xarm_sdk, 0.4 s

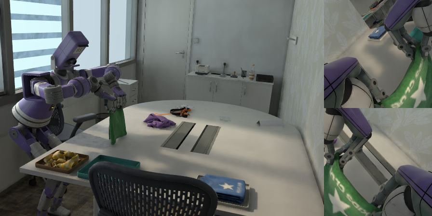R 499 -41 213, 10 5 -99, 90 43 12, 3, tips 17 35 125, 23 53 126, 4 53 125, -13 48 122. L 499 85 214, 11 -5 -99, -90 43 -12, 3, tips 16 -32 126, 27 -49 125, 4 -53 126, -12 -47 122. Base. Camera 1371 -1860 782, -27 93 -26, 95 30 6
right.set_servo_cartesian([498.7, -40.7, 213.4, 173.4, -0.2, 115.7])
right.set_gripper_position(31)
right.move_thumb(17.3, 34.6, 124.9)
right.move_index(22.8, 53.2, 126.1)
right.move_middle(4.0, 53.0, 125.2)
right.move_ring(-13.0, 48.0, 122.3)
left.set_servo_cartesian([498.7, 84.7, 213.7, -173.2, 0.0, -115.3])
left.set_gripper_position(29)
left.move_thumb(15.8, -32.3, 125.7)
left.move_index(26.8, -48.5, 125.1)
left.move_middle(3.8, -52.6, 126.1)
left.move_ring(-12.4, -47.3, 121.7)
base.move(0.0, 0.0, 0.0)

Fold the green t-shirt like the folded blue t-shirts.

right.set_servo_cartesian([468.5, -41.2, 247.3, 175.0, -0.2, 116.0])
right.set_gripper_position(0)
right.move_thumb(18.1, 60.4, 114.8)
right.move_index(20.2, 37.9, 119.1)
right.move_middle(4.2, 47.0, 121.5)
right.move_ring(-12.6, 47.8, 121.9)
left.set_servo_cartesian([469.8, 84.1, 246.1, -174.7, -0.2, -115.8])
left.set_gripper_position(0)
left.move_thumb(17.6, -61.8, 114.6)
left.move_index(19.0, -35.4, 119.5)
left.move_middle(4.4, -44.1, 122.0)
left.move_ring(-12.2, -47.3, 121.2)
base.move(-0.2, 0.0, 0.0)
